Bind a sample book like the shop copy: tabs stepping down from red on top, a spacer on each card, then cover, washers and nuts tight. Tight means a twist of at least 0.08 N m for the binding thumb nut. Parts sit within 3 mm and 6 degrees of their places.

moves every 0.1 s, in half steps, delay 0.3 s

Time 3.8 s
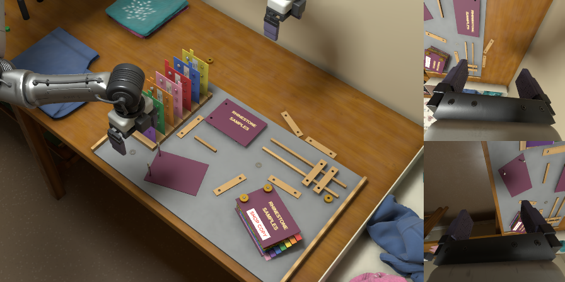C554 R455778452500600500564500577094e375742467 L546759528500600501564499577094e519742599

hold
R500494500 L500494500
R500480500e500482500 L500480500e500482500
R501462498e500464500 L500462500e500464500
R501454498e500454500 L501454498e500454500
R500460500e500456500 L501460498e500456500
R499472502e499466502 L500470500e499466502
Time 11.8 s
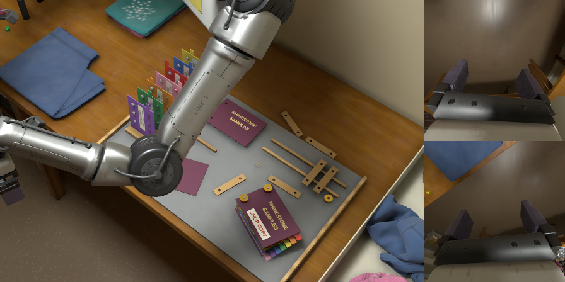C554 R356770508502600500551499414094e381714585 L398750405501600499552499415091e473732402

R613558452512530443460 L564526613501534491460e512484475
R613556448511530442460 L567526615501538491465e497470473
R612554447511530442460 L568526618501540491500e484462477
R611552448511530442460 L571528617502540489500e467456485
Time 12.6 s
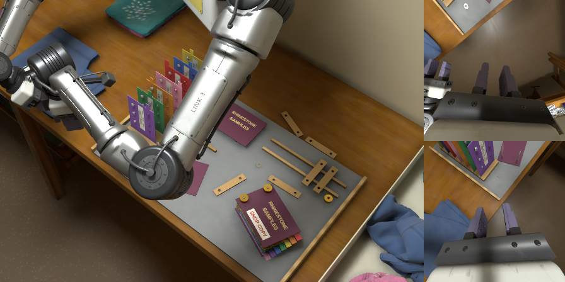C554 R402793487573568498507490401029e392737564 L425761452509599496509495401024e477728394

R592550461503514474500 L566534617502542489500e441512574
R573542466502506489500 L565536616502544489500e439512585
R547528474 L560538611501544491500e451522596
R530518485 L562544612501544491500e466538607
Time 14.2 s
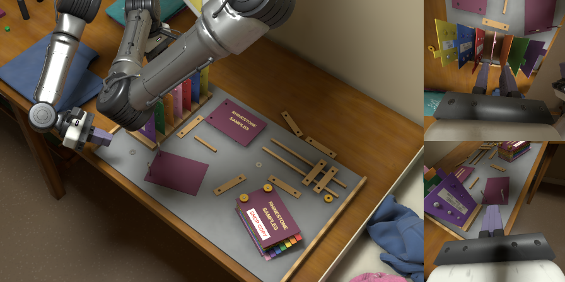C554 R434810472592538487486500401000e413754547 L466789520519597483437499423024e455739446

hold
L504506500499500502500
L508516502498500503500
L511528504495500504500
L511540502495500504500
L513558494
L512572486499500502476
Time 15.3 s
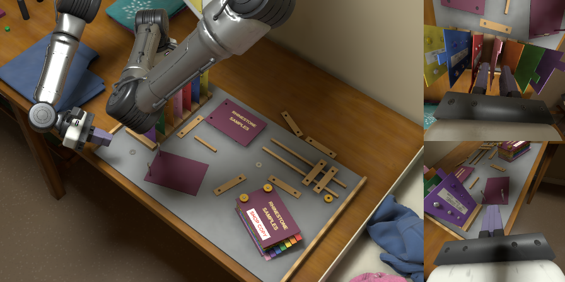C554 R434810472592538487486500401000e413754547 L470804519515597480437494423024e459743448

hold
hold
hold
L500480500e489490498
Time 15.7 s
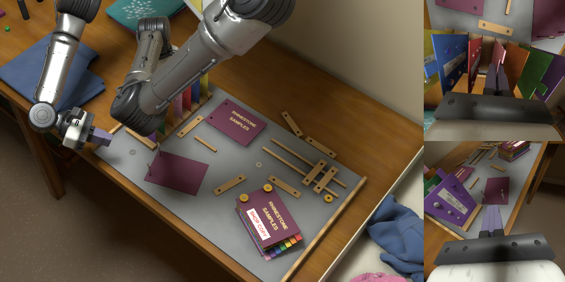C554 R434810472592538487486500401000e413754547 L471808518515597480437494423001e461745448

L503462499
L512450491
L527448477
L552456447
L568470419
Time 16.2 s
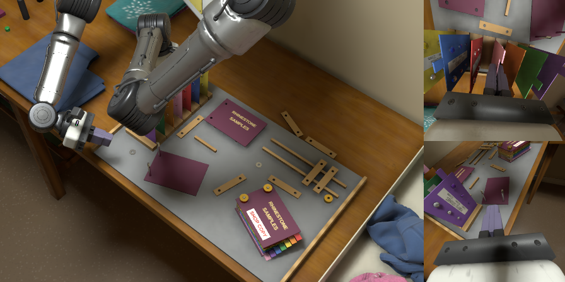C554 R434810472592538487486500401000e413754547 L471804518515597480437494423001e459743447

L569484413502504501500e520492417
L557492422507510504500e517486422
L538496439520526509500e512476424
R500500500 L527500449531540514500e513470417
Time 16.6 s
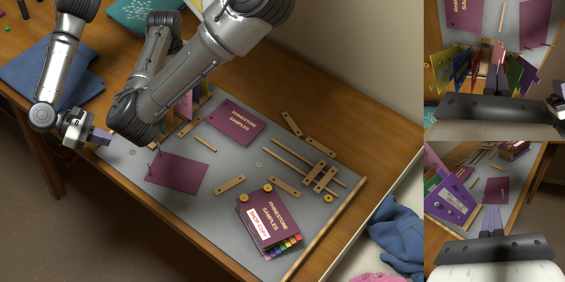C554 R434810472592538487486500401000e413754547 L480795508515597480437494423001e461743436

L521500459539546520500e543480405
L518498464543546525500e583492389
L517496466546544529500e617492378
L514498464548540533500e639480375
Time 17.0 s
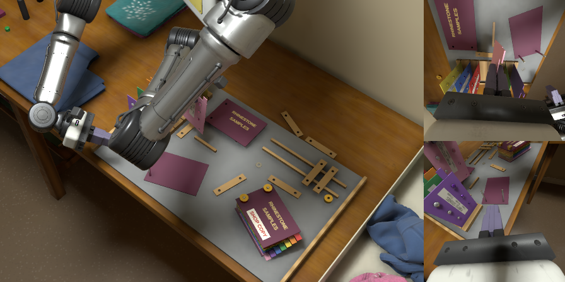C554 R434810472592538487486500401000e413754547 L489794494506600492424499434001e464738420

L512496463547534539500e666468381
L511496458546528545500e686458398
L507498448538518554500e711454423
L502500441528508560500e711454455
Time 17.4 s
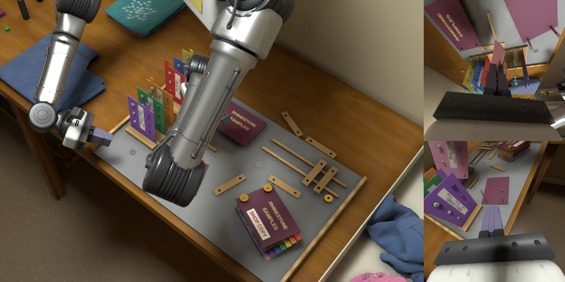C554 R434810472592538487486500401000e413754547 L493793487488596526408499462001e486735395

L500506444514500556500
L495512453500492551500
L489516459490488550500
L488524461480484551500
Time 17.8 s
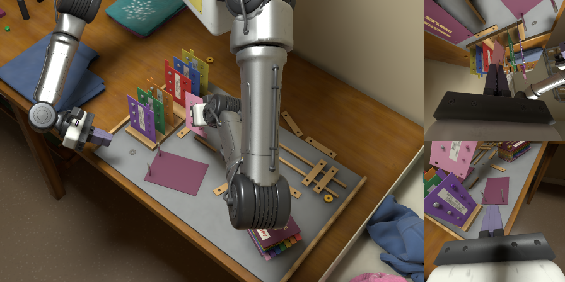C554 R434810472592538487486500401000e413754547 L494793477461575553408472472001e527726378

L486530464473480554500
L484534472466478554500
L483534478460480553500
L485536482454482552500
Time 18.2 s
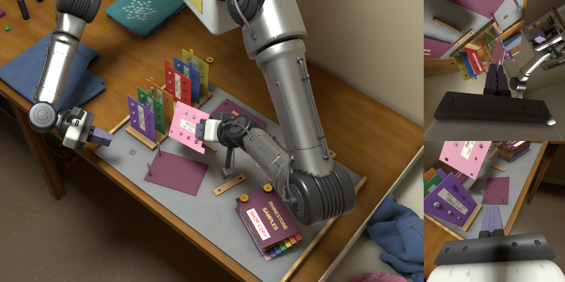C554 R434810472592538487486500401000e413754547 L492796467433558546426439470001e551725383

L487540486454482547500
L491548492459486539500
L493552496468490528500
L495546497482494515500e481538533
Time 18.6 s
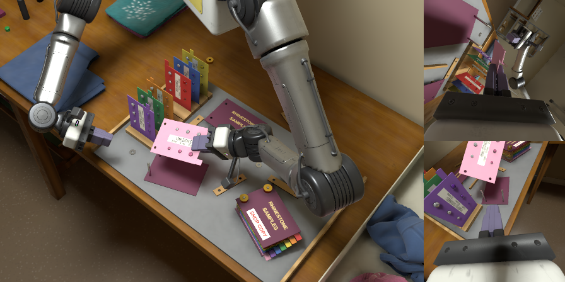C554 R434810472592538487486500401000e413754547 L489803462410537522459410485001e557735393

L497534498493498505500
L498518496
hold
hold
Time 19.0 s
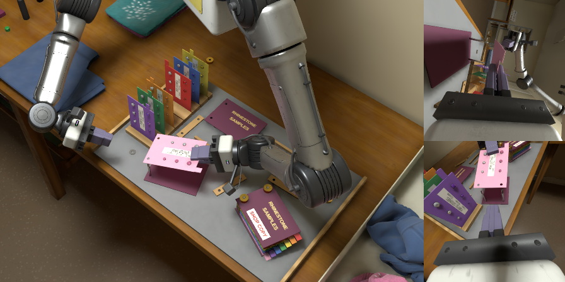C554 R434810472592538487486500401000e413754547 L487812461402520509480402505001e554745403

hold
hold
hold
hold
L501504503
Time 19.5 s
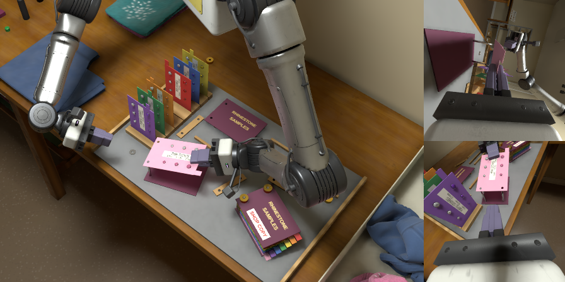C554 R434810472592538487486500401000e413755547 L487815461402520508481402506001e553746404

L501508503
L501512503
L499516502
L499522502497498494500
L497528501495498485500
L495532504493500480500
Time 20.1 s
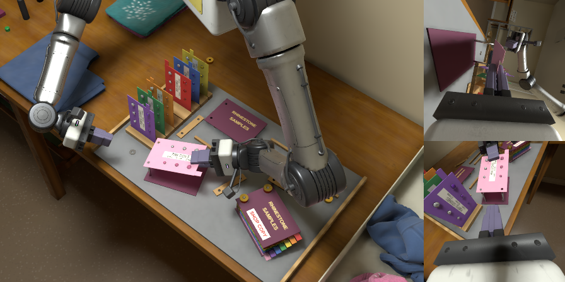C554 R434810472592538487486500401000e413755547 L487816461402520509481402506001e553747405

L493532505492500477500
L493524505493500480500
L495514501495500488500
L497506501499500495500
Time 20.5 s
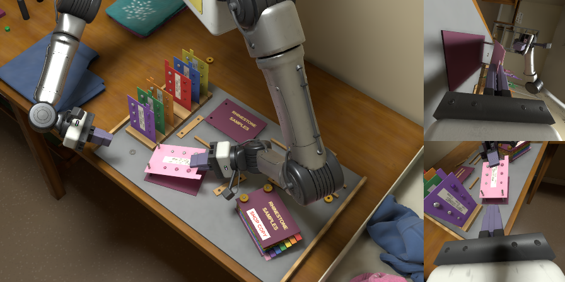C554 R434810472592538487486500401000e413755547 L487822461404528507472404509001e552749407

L498502499
hold
hold
hold
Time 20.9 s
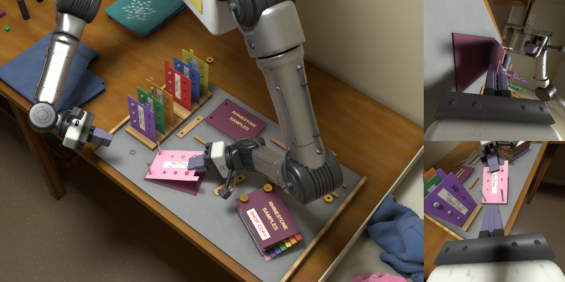C554 R434810472592538487486500401000e413755547 L486825462408538506463408512001e552749407

L500500500500500500540
L500500500500500500540
L500500500500500500540
L500500500500500500540
L500500500500500500540
L500500500500500500540
L500500500500500500535
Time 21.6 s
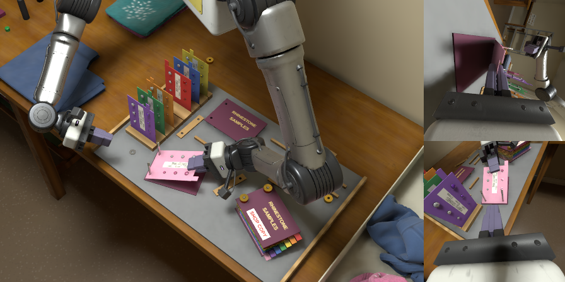C554 R434810472592538487486500401000e413755547 L485825462408538506463408512003e552749407

hold
hold
hold
hold
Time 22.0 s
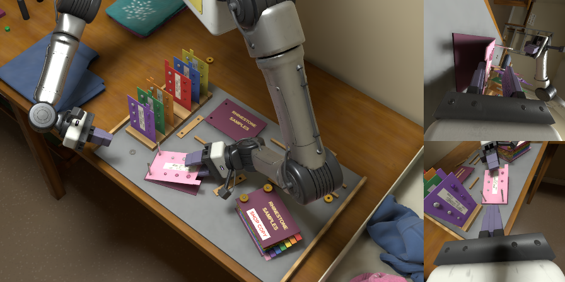C554 R434810472592538487486500401000e413755547 L485825462408538506463408512039e552749407

hold
L516494500498502499500
L533486498496504495500
L550482497492510486500
L555482497490514478500
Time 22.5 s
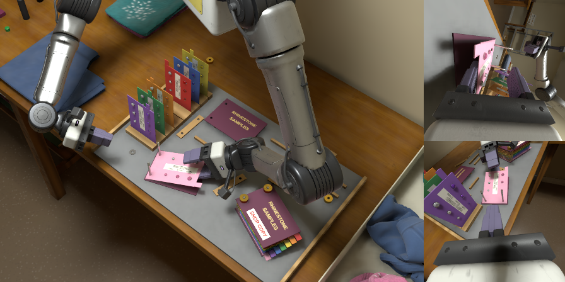C554 R434810472592538487486500401000e413755547 L485825462408538506463408512056e552749407

L550488497484522468500
L541494496478528457480e508460458
L536498493475532451500e491464456
L536500493473534450500e477470459
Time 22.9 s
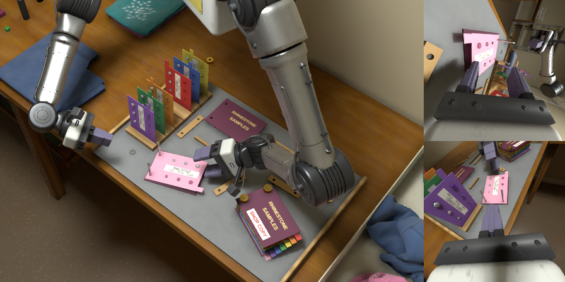C554 R434810472592537487486500401000e413755547 L495822461412547509455413519056e557744403

L536506491473534450500e464478463
L533510487474534448500e448488465
L531514483474534448500e436496470
L527516481474534448500
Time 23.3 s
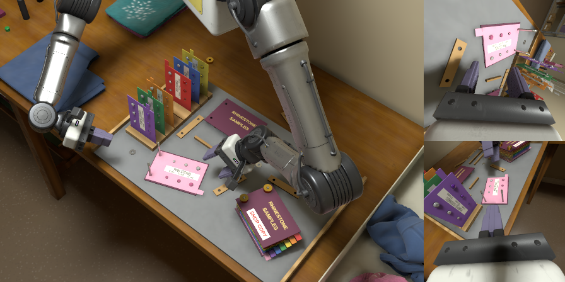C554 R434810472592537487486500401000e413754547 L503821460436575515437437545053e557736394

L520518482476532449500
L514518483476530454500
L512510491481522466500
L511504497488514477500
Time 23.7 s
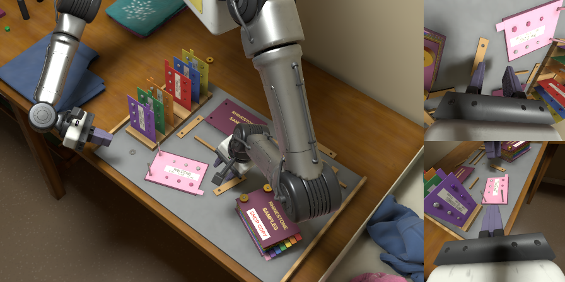C554 R434810472592537487486500401000e413754547 L510824457471595511434472570036e544734388

hold
L501502498498502496500
hold
hold
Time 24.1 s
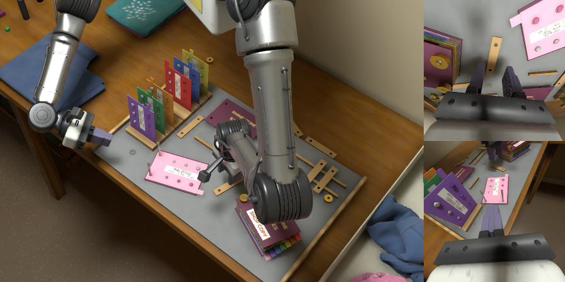C554 R434810472592538487486500401000e413754547 L512826455498600501443498582036e533737388

L498500499
hold
hold
hold
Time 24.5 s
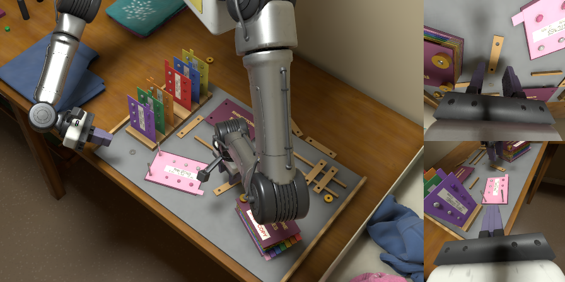C554 R434810472592538487486500401000e413754547 L513826455500600500443500582036e532738388

L500508500
L500520500
L501540498500502500500
L501554498
L501550498
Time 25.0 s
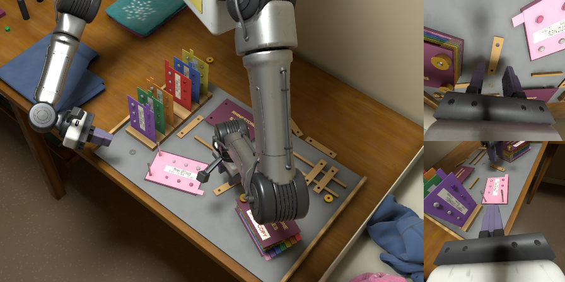C554 R434810472592538487486500401000e413754547 L513827455500600500443500582036e532738388

L499536502
L500518500
L500506500
hold
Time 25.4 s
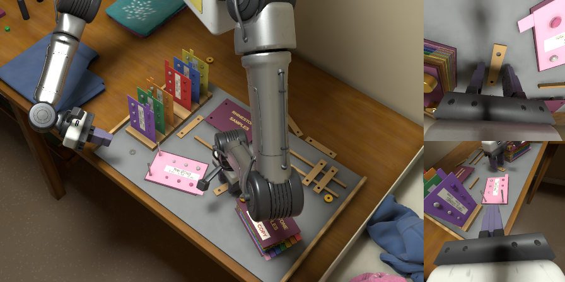C554 R434810472592538487486500401000e413754547 L513837455500600500444500583036e531742392

L500500500500500500464
hold
hold
hold
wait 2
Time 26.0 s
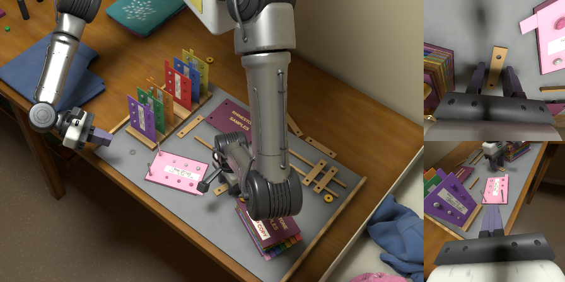C554 R434810472592538487486500401000e413754547 L513839455500600500444500583036e530743393

hold
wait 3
L499484502
L491466504500498500500
L464450509500488500500
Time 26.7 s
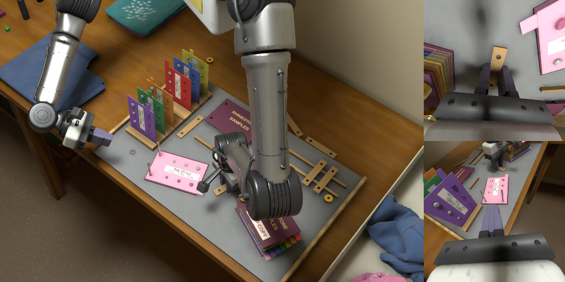C554 R434810472592538487486500401000e413754547 L513839455500600500444500583019e530743393

L434440515500476500500
L408438523500464500500
L392444530500456500500
L382454536500452500500
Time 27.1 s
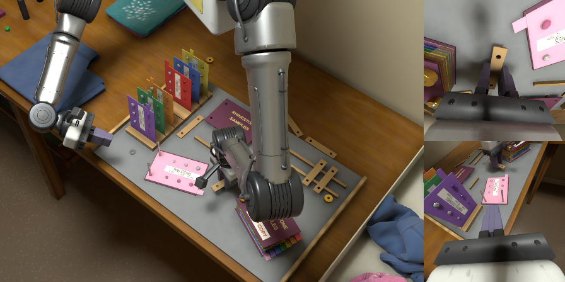C554 R434810472592537487486500401000e413754547 L510832455499600500441499581019e530741391

L380464535500452500500e431528532
L385476535500454500500
L393486533499460502500
L412498532499472502500
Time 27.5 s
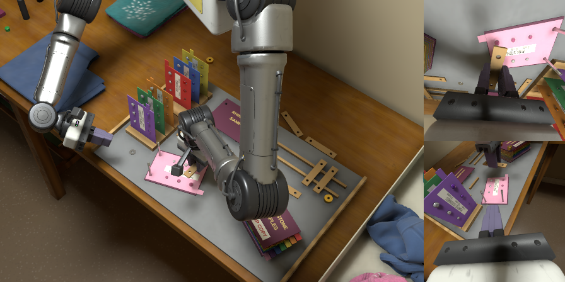C554 R434810472592537487486500401000e413754547 L488820461499600500420500560019e521744393

L434510526500484500500
L461518515
L485520505
L500514500
